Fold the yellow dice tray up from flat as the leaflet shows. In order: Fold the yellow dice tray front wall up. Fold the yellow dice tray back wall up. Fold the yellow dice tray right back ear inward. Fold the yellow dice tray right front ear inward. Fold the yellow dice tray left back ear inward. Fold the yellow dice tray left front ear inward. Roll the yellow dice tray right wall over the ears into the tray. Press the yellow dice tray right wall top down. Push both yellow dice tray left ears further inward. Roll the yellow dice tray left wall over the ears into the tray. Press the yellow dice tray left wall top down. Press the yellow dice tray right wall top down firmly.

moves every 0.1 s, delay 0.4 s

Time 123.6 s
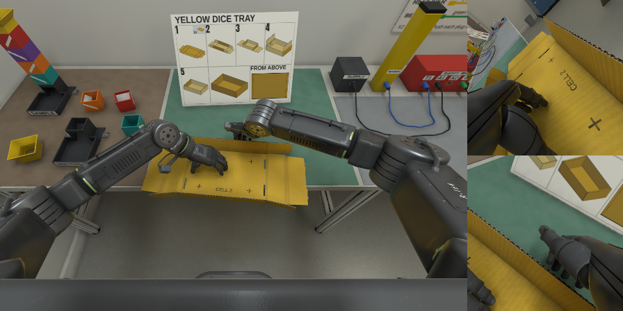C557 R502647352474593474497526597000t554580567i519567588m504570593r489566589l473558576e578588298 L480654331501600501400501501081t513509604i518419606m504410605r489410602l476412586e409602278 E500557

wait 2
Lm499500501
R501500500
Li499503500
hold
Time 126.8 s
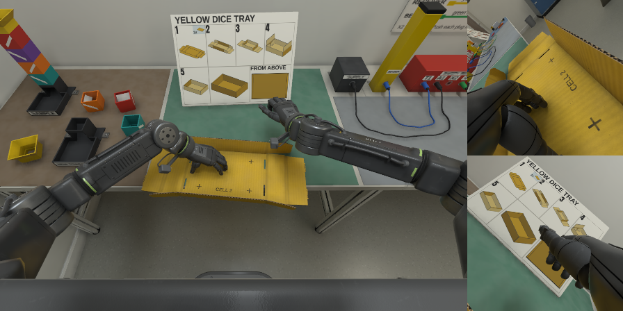C557 R530631364486591540480458589000t554580567i519567588m504571593r489566589l473558576e603585282 L480654331502600501400502501081t513511603i517420606m503410605r489410602l476412586e409602278 E500557

hold
hold
hold
Rt501499501i500501501
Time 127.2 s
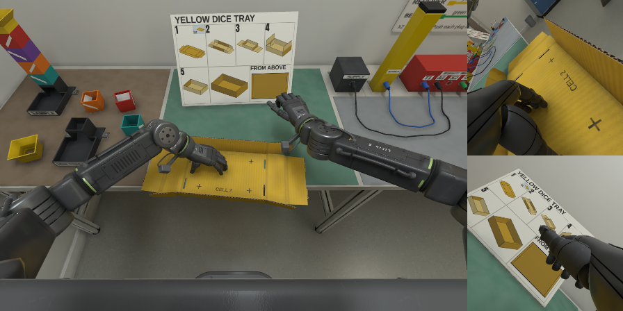C557 R536629367485583553476445580000t554580567i519567588m504571593r489566589l473558576e606586279 L480654331502600501400502501081t513511603i517420606m503410605r489410602l476412586e409602278 E500557

Rt508488508i500504508m500501502r500501501l500500501
Rt508462524i499512515m500504505r500505506l501503505
Rt490437535i499519514m500513510r500514511l502512511 Lm500502501
Rt456424528i498514508m499514509r500518511l502526509
Rt456443515i499505502r501516507l503523505
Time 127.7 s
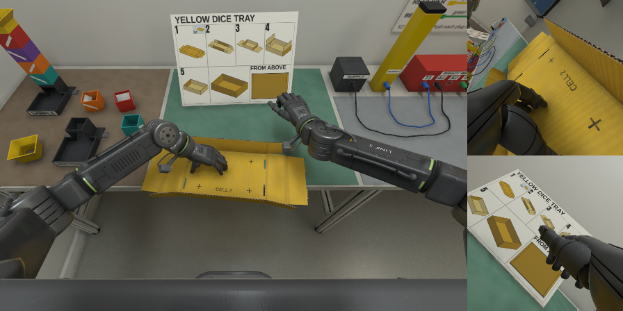C557 R536629367485583554476444580000t555580568i519568589m504571593r489566589l473558576e606586278 L480654331501600501400501501081t513511603i517420606m503410605r489410602l476412586e409602278 E500557

Rt466467502i499502500m500506502l502516498
Rt487487497m500504501l501505498
Rt493495498r500502500
R500504499 Li499501500
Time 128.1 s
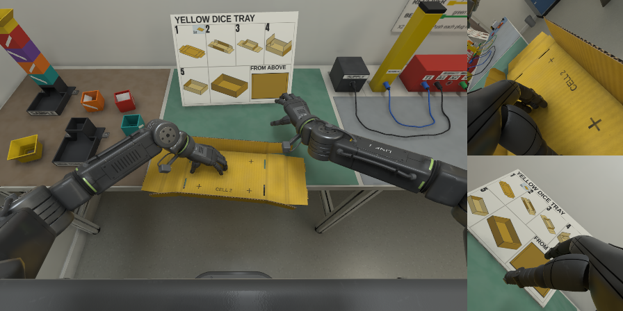C557 R536629367485583554476444580063t537511605i518588605m504585604r489583601l475578588e606586278 L480654331501600501400501501081t513511603i517420606m503410605r489410602l476412586e409602278 E500557

R500516499l500501500
R500527498t499500500
R501534497501499500500
R502533494
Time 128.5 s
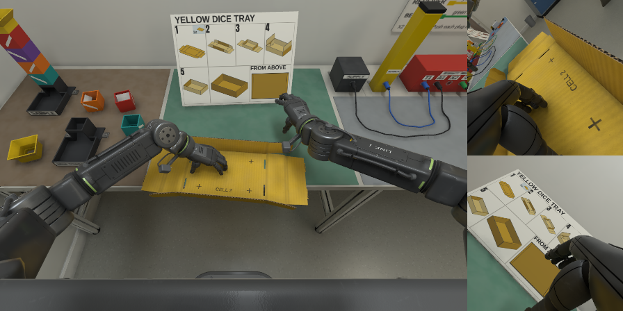C557 R536629367485583554476444580081t514490603i517588605m503590605r490589602l476587586e606586278 L480654331502600501400502501081t513511603i517420606m503410605r489410602l476412586e409602278 E500557

R504527490 Li500502500
R504518486500500500500 Li500502501
R504510481
R502505476e508499488
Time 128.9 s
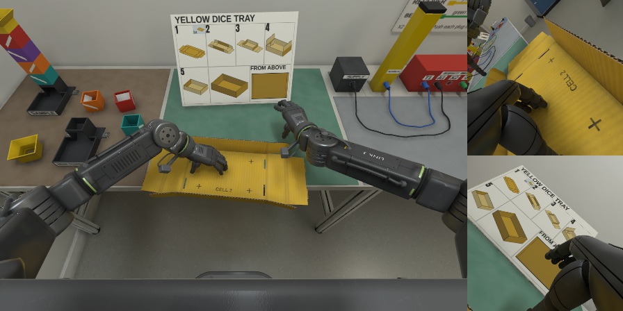C557 R537636367484583554476444579081t513489603i517588605m503590605r490590602l476588586e604590277 L480654331502600501400502501081t513511603i517420606m503410605r489410602l476412586e409602278 E500557

R499502471 Li499503500m500502501
R495500469 Li500501500
R490500469
R486500471 Li499500500
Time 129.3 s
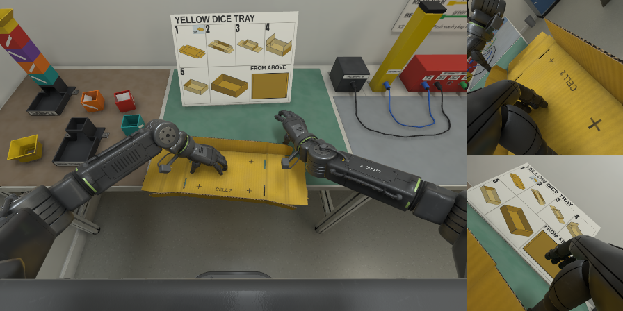C557 R538642362484583554476444579081t513490603i517588605m503590605r490590602l476588586e604594273 L480654331502600501400502501081t513511603i517420607m503410605r489410602l476412586e409602278 E500557

R481500474t501499500
R476500478 Li499499500
R473500483
R471500487t501498499e486511506
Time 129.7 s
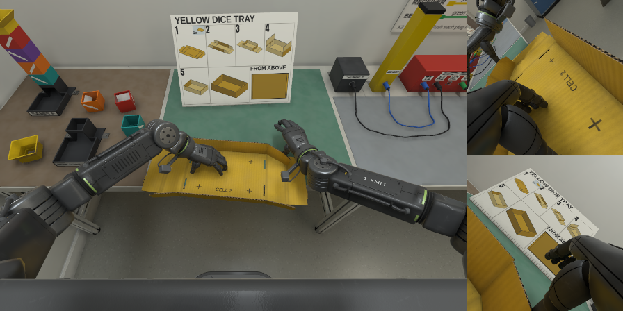C557 R536643353484583554476444579081t512490603i517588605m503590605r490590602l476588586e607594269 L480654331502600501400502501081t513511603i517420606m503410605r489410602l476412586e409602278 E500557

R471501492 Li500499499
R471501497 Li500498499
R472501501t502499500
R474501504t500500499 Li500500501
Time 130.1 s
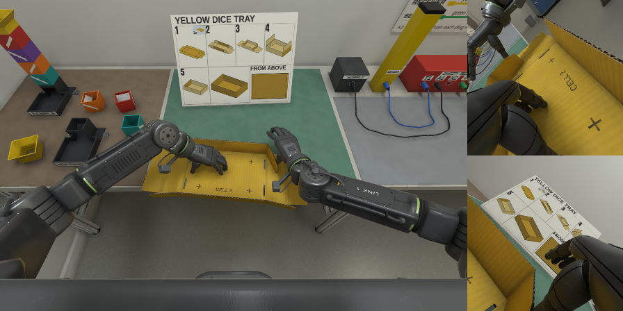C557 R529643347484583554476444579081t512490603i517588605m503590605r490590602l476588586e605597267 L480654331502600501400502501081t513511603i517420607m503410605r489410602l476412586e409602278 E500557

R477500507t501500500
R480500509t504500500 Li501500500
R483499510t502500500 Li501498499
R488499510t502501500 Li501497498
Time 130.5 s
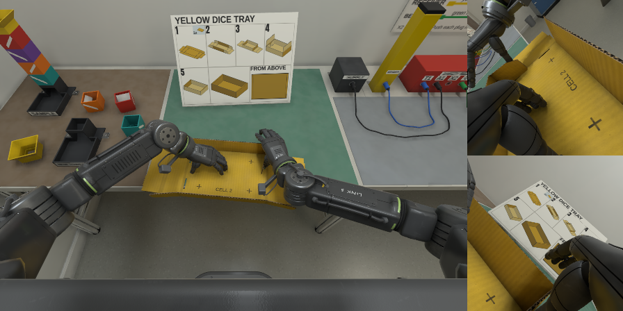C557 R520643346484583554476444579081t513488603i517588605m503590605r490590602l476588586e600601270 L480654331502600501400502501081t513511603i517418606m503410605r489410602l476412586e409602278 E500557

R493499507t503501500e493500509 Li501494498
Li501493497
Li501492497
Li500491497
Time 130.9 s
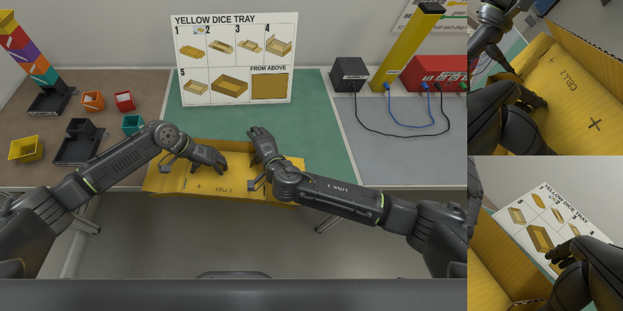C557 R514644348484583554476444579081t514488602i517588605m503590605r490590602l476588586e595603273 L480654331502600501400502501081t513511603i517419607m504410605r489410602l476412586e409602278 E500557

Li500491496
Rt501501501 Li500494498m500503501
Li500498499
hold
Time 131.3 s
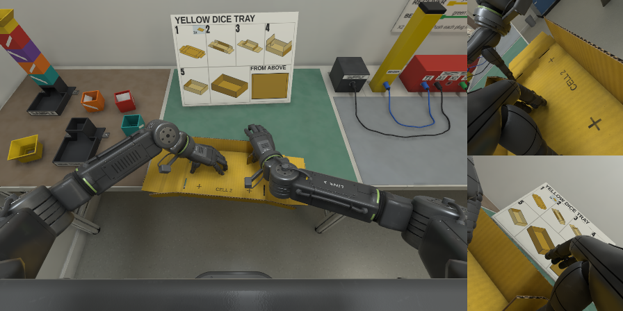C557 R513643350484583554476444579081t516489602i517588605m503590605r490590602l476588586e593603275 L480654331502600501400502501081t513511603i518416606m504410605r489410602l476412586e409602278 E500557

Rt501502500 Li500501500
R500500499
R505500495
R510499491
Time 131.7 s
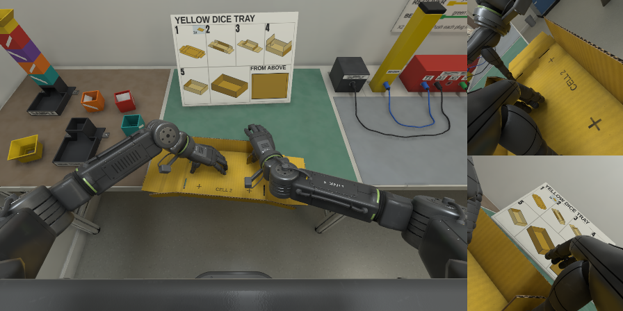C557 R513643350484583554476444579081t516489603i517588605m503590605r490590602l476588586e593603275 L480654331502600501400502501081t513511603i518410604m504410605r489410602l476412586e409602278 E500557

R518499488t500501501 Lm499503502
R524499487t500502501
R530500490
R533500494t497500500
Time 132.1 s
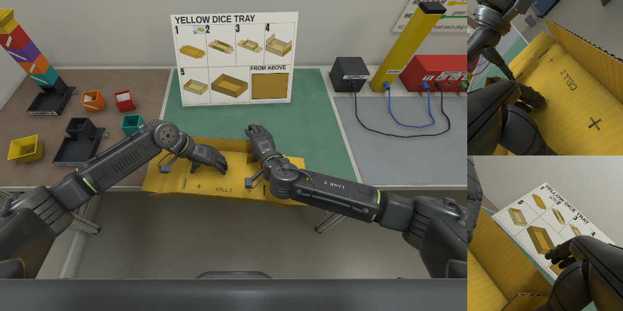C557 R513643349484583554476444579081t517490603i517588605m503590605r490590602l476588586e593603275 L480654331502600501400502501081t513511603i518411604m504410605r489410602l476412586e409602278 E500557

R535500500t496498500e522485489
R536500504
R538499496 Lm500503501
R540499482
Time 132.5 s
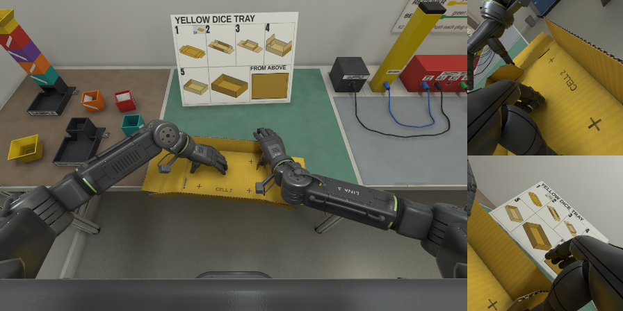C557 R521643346484583554476444579081t517492604i517588605m503590605r490590602l476588586e599601271 L480654331502600501400502501081t513511603i518411604m503410605r489410602l476412586e409602278 E500557

R539500463
R536501448e532476463
R529501438
R522502434 Lm499503501
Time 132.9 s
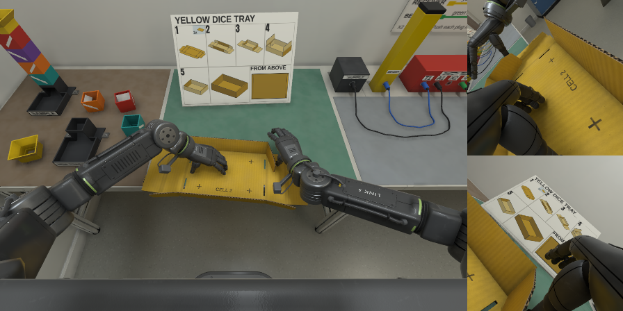C557 R532643346484583554476444579081t513489603i517588605m503590605r490590602l476588586e606596267 L480654331502600501400502501081t513511603i518411604m504410605r489410602l476412586e409602278 E500557

R512502433
R504501435
R493501442
R483500451
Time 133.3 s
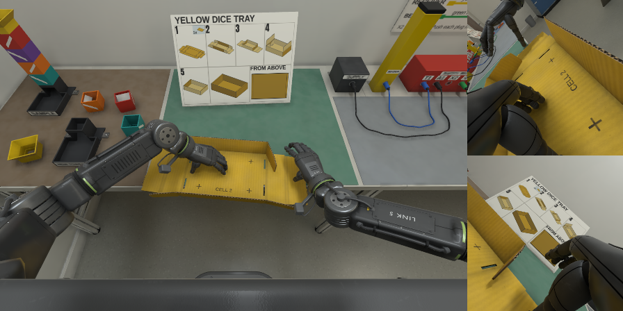C557 R543643330484583554476444579081t513490603i517588605m503590605r490590602l476588586e616590256 L480654331502600501400502501081t513511603i518411604m503410605r489410602l476412586e409602278 E500557

R467500469e488522497
R454500487
R459500498
R473500501
